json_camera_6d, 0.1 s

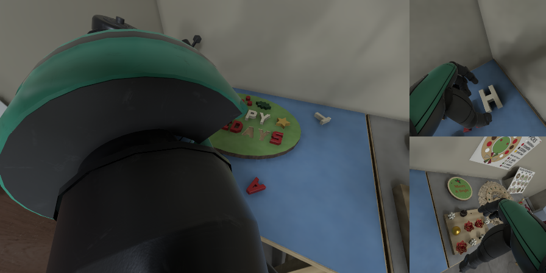R 356 -22 142, 7 66 75, 94 -29 16, 96, tips 15 -12 123, 21 106 124, 4 106 125, -13 107 122, -28 104 102. L -105 -282 870, 23 43 87, 86 33 -39, 43, tips 15 -7 124, 15 -86 125, 7 -44 74, -10 -40 66, -22 -39 60. Base. Head 71 47. Camera 500, -8 -66 -75
{"right": {"position": [0.356, -0.022, 0.142], "rotation": [-0.326, -0.691, 0.645, 0.942, -0.291, 0.164], "gripper": 0.096, "thumb": [0.015, -0.012, 0.123], "index": [0.021, 0.106, 0.124], "middle": [0.004, 0.106, 0.125], "ring": [-0.013, 0.107, 0.122], "little": [-0.028, 0.104, 0.102]}, "left": {"position": [-0.105, -0.282, 0.870], "rotation": [0.457, -0.839, 0.294, 0.860, 0.333, -0.386], "gripper": 0.043, "thumb": [0.015, -0.007, 0.124], "index": [0.015, -0.086, 0.125], "middle": [0.007, -0.044, 0.074], "ring": [-0.010, -0.040, 0.066], "little": [-0.022, -0.039, 0.060]}, "base": [0.000, 0.000, 0.000], "head": [1.239, 0.822]}

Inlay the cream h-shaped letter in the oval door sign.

{"right": {"position": [0.356, -0.023, 0.143], "rotation": [-0.326, -0.691, 0.645, 0.942, -0.291, 0.164], "gripper": 0.096, "thumb": [0.015, -0.012, 0.123], "index": [0.021, 0.106, 0.124], "middle": [0.004, 0.106, 0.125], "ring": [-0.013, 0.107, 0.122], "little": [-0.028, 0.104, 0.102]}, "left": {"position": [-0.102, -0.275, 0.881], "rotation": [0.461, -0.837, 0.294, 0.858, 0.337, -0.388], "gripper": 0.043, "thumb": [0.015, -0.007, 0.124], "index": [0.015, -0.087, 0.125], "middle": [0.006, -0.043, 0.074], "ring": [-0.010, -0.040, 0.066], "little": [-0.021, -0.039, 0.060]}, "base": [0.000, 0.000, -0.001], "head": [1.238, 0.821]}
